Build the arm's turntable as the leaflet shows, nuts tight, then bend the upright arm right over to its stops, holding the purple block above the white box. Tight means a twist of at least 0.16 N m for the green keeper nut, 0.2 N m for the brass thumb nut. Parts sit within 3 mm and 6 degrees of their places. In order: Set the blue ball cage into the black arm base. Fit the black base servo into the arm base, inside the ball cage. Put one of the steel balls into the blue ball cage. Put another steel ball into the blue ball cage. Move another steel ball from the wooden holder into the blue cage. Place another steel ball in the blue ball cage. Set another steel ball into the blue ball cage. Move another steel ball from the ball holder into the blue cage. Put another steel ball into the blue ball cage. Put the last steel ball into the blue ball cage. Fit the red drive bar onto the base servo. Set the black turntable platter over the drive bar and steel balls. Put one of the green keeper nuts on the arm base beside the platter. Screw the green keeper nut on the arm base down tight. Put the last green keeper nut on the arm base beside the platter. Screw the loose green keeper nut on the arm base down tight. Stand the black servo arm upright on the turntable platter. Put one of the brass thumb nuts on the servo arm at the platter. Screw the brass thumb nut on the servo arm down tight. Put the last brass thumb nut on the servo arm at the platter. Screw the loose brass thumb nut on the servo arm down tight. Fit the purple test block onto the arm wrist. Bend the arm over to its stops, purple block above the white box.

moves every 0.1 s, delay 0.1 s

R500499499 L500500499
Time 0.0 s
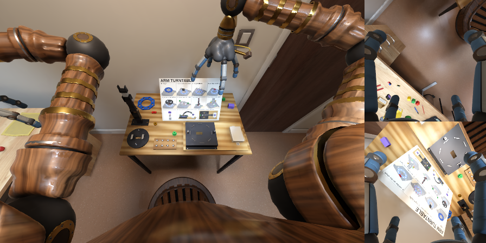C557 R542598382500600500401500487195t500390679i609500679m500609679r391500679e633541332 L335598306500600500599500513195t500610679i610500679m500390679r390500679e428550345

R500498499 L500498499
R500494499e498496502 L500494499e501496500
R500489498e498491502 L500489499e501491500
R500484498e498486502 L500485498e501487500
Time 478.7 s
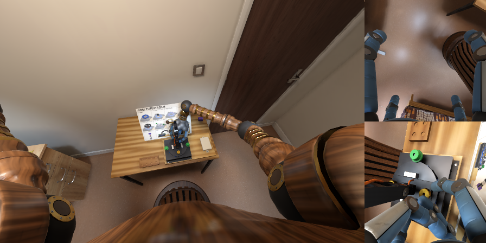C557 R490721353481582446526557578000t500533617i530500679m500493652r470500679e585639330 L336642200500600500519500598195t500610679i610500679m500390679r390500679e350567302

R495499499500456499500
R495499498501455499500t500501502e441473530
R495499497501453500500e443474523
R496499497501452500500e446478515
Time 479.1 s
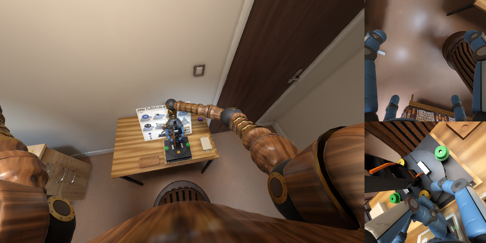C557 R489721352520582446470557576000t500533617i530500679m500493652r470500679e561628342 L336642200500600500519500598195t500610679i610500679m500390679r390500679e351567301

R496499496501452499500t500501503e451482510
R497499495501457499500t500501504e462486506
R498499495500465500500e474490503
R500499497500478500500t500501505e483493502
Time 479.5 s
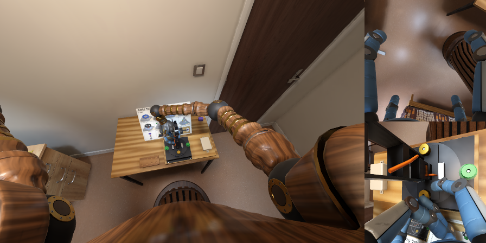C557 R488721352546582467433557548000t500533617i530500679m500493652r470500679e549623345 L336642200500600500519500598195t500610679i610500679m500390679r390500679e351567301

R501500498501491500500
R501499499501498500500
R501499499t500501502
hold
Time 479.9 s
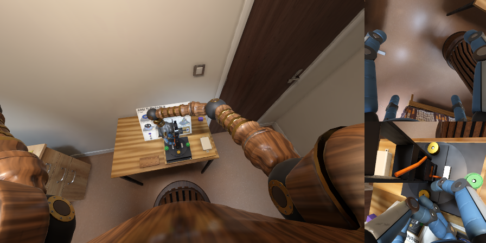C557 R488721352551582474427557538000t500533617i530500679m500494652r470500679e545621346 L336641200500600500519500598195t500610679i610500679m500390679r390500679e351567301

Ri493500500r507500500
Rt500501503
Rt500501504i493500500r507500500
Ri493500500r507500500
Rt500501505i493500499r507500499
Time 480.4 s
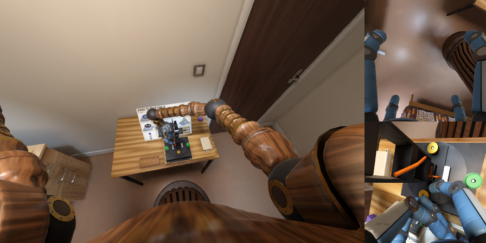C557 R488721352551582474427557538000t500533617i524500680m500493652r476500680e545621346 L336642200500600500519500598195t500610679i610500679m500390679r390500679e351567301

Ri491500498r508500499
Ri490500497r509501498
Rt500501502i490500496r510501497
Ri489500495
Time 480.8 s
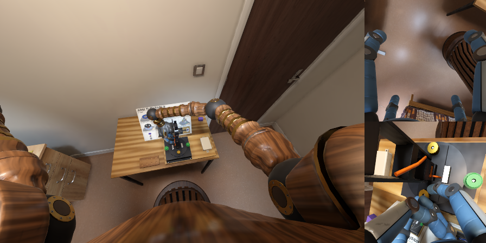C557 R488721352551582474427557538000t500533617i519500680m500494652r479500681e545621346 L336642200500600500519500598195t500610679i610500679m500390679r390500679e351567301

Rr511501496
Rt500501503
Rt500501504r511501495
hold
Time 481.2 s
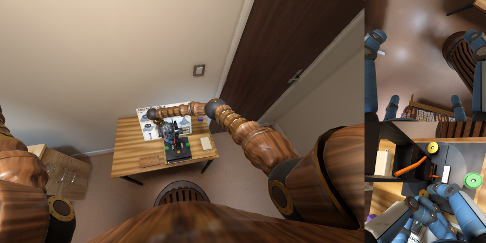C557 R488721352551582474427557538000t500533617i518500680m500493652r479500682e545621346 L336642200500600500519500598195t500610679i610500679m500390679r390500679e351567301

R502500499500504500500
R502500500499512500500
R503500502499522500500
R504500502500531500500
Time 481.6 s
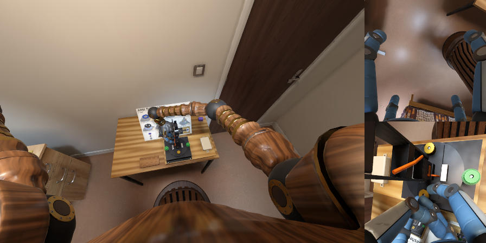C557 R488721352547582467433558547000t500533617i518500680m500494652r480500682e546622346 L336642200500600500519500598195t500610679i610500679m500390679r390500679e351567302

R505500502500538501500e526511495
R506500502500541501500e534512494
R507500501500542501500e540516490
R506500501500543501500e545520485
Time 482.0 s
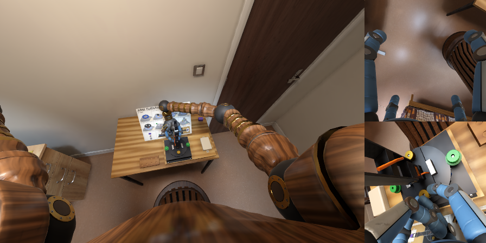C557 R489721352518582446475557578000t500533617i519499681m500494652r480501682e563628342 L336642200500600500519500598195t500610679i610500679m500390679r390500679e351567301

R506500500500543501500e548522479
R507500498500543500500e550525472
R506500498500542501500e549526465
R506500497500540501500e545527460
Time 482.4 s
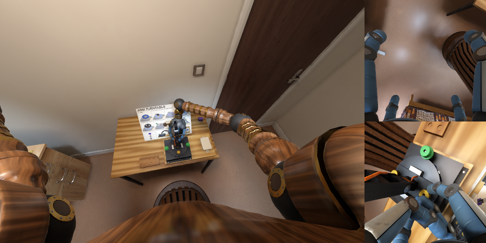C557 R490721353486582445522557579000t500533617i519499681m500494652r480501682e579636334 L336641200500600500519500598195t500610679i610500679m500390679r390500679e351567301

R505500497500535501500e536525460
R503500497500528501500e525520465
R502499498500518501500
hold
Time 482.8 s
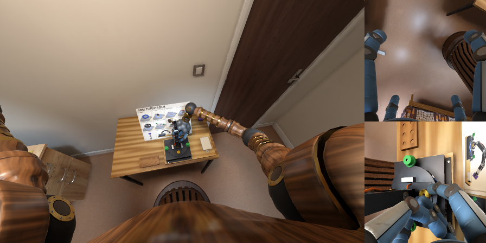C557 R490721353460582459557557559000t500533617i519500681m500494652r480501682e597647315 L336642201500600500519499598195t500610679i610500679m500390679r390500679e350567302

R500500499500501500500
hold
hold
Rt500501505i507500500r493500501
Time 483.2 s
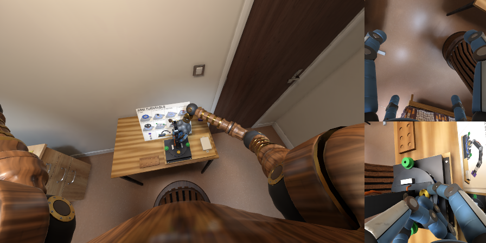C557 R490721353460582459557557558000t500533617i519500681m500494652r480501682e597648315 L336642201500600500519500598195t500610679i610500679m500390679r390500679e351567302

Rr493500500
Rt500501503i507500500
Rt500500502i507500500r494500500
Rr496499499
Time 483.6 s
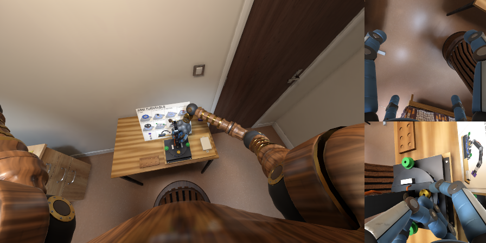C557 R490721353460582459557557559000t500533617i526500680m500494652r474501681e597648315 L336642200500600500519500598195t500610679i610500679m500390679r390500679e351567302

Rt500501503i503500499r497499499
Rr499499498
Rt500502505m500492493
hold
hold
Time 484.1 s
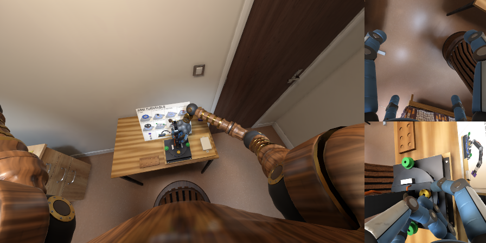C557 R490721353460582459557557559000t500533617i529500679m500493652r471500679e597648315 L336642200500600500519500598195t500610679i610500679m500390679r390500679e351567302

R500500500500489500500r499500500
R499500501500477500500t500500502
R497499501500469500500m499492493
R496499501500464500500e459474542
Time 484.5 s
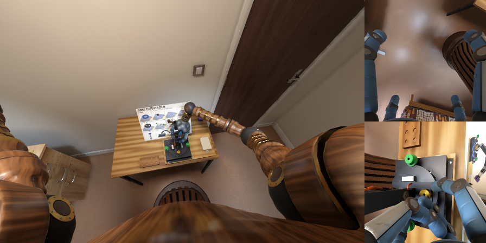C557 R490721353470582451543557570000t500533617i529500679m500493652r470500679e589642325 L336642201500600500519500598195t500610679i610500679m500390679r390500679e350567302

R496499501500460500500t500501503m500492493e452472541
R496499500501457500500t500501504m500492493e445472536
R495499498501455500500e441474528
R495499497501453500500t500501505e441476522
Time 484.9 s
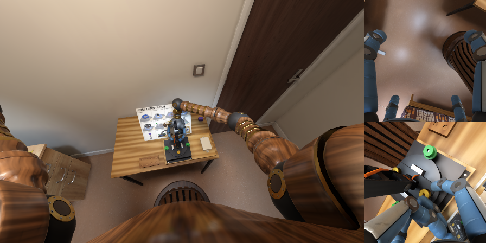C557 R489721353499582443500557582000t500533617i529500679m500493651r470500679e573633337 L336641200500600500519500598195t500610679i610500679m500390679r390500679e351567301

R495499496501452499500e445479515
R496499496501452499500e451482510
R497499496501456500500t500501502e462485506
R499499496500465500500e473489503
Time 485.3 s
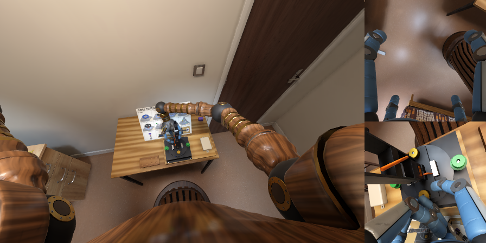C557 R488721352541582460441557557000t500533617i529500679m500493652r470500679e549623345 L336642200500600500519500598195t500610679i610500679m500390679r390500679e351567301

R500499496500477500500
R501500497501489500500t500501503
Rt500501504
R501499500
